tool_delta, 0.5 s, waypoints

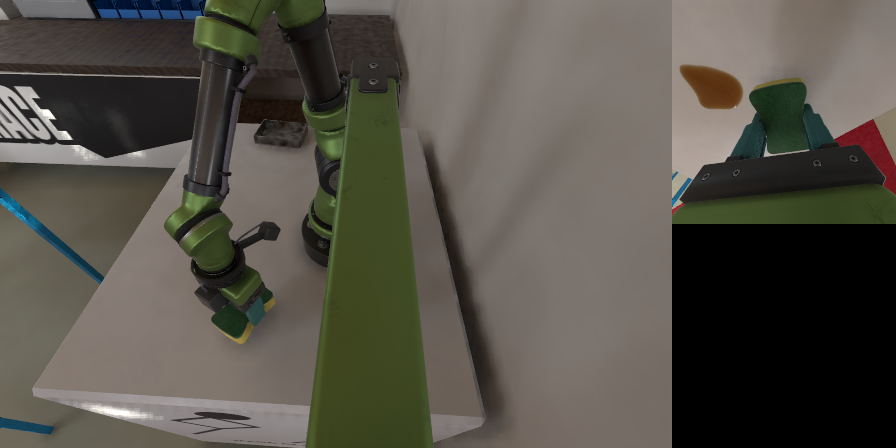R -161 482 224, 0 100 0, 86 0 -51, 50. Camera 1383, 0 76 65, 100 0 0

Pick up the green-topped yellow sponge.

R520470513500500514498
